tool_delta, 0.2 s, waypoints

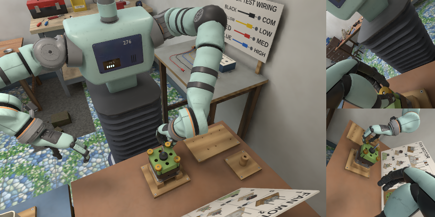R -274 452 324, 0 100 0, 100 0 -8, 65, tips 12 1 104, 20 78 105, 5 79 105. L -10 541 431, 0 100 0, 79 0 -62, 12, tips 17 -26 104, 20 -51 105, 5 -52 105. Base. Camera 664, -3 66 75, 100 5 0

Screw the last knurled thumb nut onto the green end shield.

R500500500500500501501t500500500i500501500m500500500 L499499500500500500509t500506500i500494500m500494500 B500500500
